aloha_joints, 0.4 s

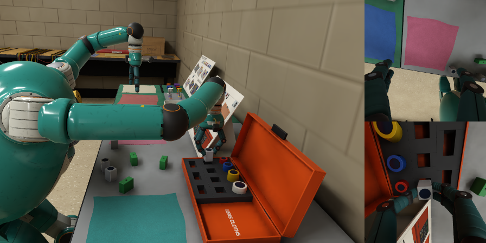R joints 113 39 -64 67 85 -98 -120, 619 -73 77, -1 0 -100, -99 14 1, 25, tips 0 -22 145, 12 20 146, -12 20 146. L joints 127 103 -69 119 -63 104 -41, 401 328 231, -1 0 -100, 0 -100 0, 126, tips 0 75 145, 12 -74 147, -12 -74 147. Torso joints 341. Base. Camera 250 -939 518, 27 90 -34, 96 -27 5
[2.214, 1.790, -1.201, 2.069, -1.107, 1.819, -0.714, 1.00, 0.000, 0.075, 0.145, 0.012, -0.074, 0.147, -0.012, -0.074, 0.147, 1.972, 0.686, -1.115, 1.171, 1.486, -1.710, -2.095, 0.20, 0.000, -0.022, 0.145, 0.012, 0.020, 0.146, -0.012, 0.020, 0.146, 0.341, 0.000, 0.000, 0.000]

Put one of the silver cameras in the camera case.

[2.214, 1.790, -1.201, 2.069, -1.107, 1.819, -0.714, 1.00, 0.000, 0.075, 0.145, 0.012, -0.074, 0.147, -0.012, -0.074, 0.147, 1.965, 0.686, -1.117, 1.178, 1.480, -1.702, -2.090, 0.08, 0.000, -0.015, 0.142, 0.012, 0.014, 0.145, -0.012, 0.015, 0.145, 0.341, 0.000, 0.000, 0.000]
